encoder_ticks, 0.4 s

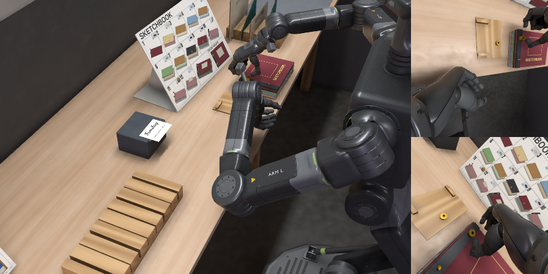R joints 68 68 -75 101 71 -49 15, 501 -328 52, -2 0 -100, 94 35 -2, 25, tips 17 15 110, 17 66 108, 6 43 74, -10 40 66, -21 39 60. L joints 53 15 -63 106 71 -78 112, 320 -136 89, -57 -73 -38, -57 1 82, 18, tips 15 -30 125, 21 -64 126, 4 -63 126, -12 -64 122, -27 -66 109. Torso joints 313. Base. Camera 5 1027 1016, 33 -68 -66, -90 -43 0
2818,2826,1193,3199,2861,1488,2220,25,17,15,110,17,66,108,6,43,74,-10,40,66,-21,39,60,2656,2221,1328,3258,2861,1163,3320,18,15,-30,125,21,-64,126,4,-63,126,-12,-64,122,-27,-66,109,313,0,0,2048

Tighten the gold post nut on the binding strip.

2812,2763,1244,3007,3249,1376,1513,13,17,27,107,17,66,108,6,43,74,-10,40,66,-21,39,59,2655,2222,1328,3258,2862,1164,3319,18,15,-30,125,21,-63,126,4,-64,126,-12,-64,122,-27,-66,109,314,0,0,2048
